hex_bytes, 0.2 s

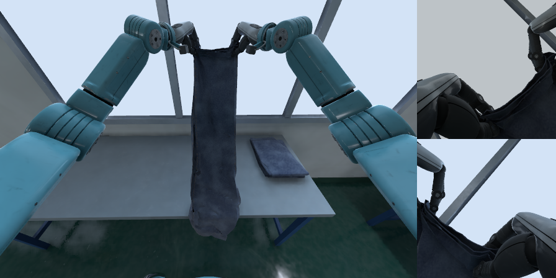R 90 84 609, -37 69 62, -26 -72 65, 0, tips 13 37 126, 21 50 125, 2 50 126. L -45 83 608, 36 69 62, -26 72 -65, 0, tips 14 -40 124, 23 -52 126, 3 -48 124. Base. Head 0 40. Camera 779, 0 64 77, 100 0 0

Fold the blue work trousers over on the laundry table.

7B97D58AA800800800FFF8008008008008008008008008007D18248B4800800800FFF800800800800800800800800800800800800800800
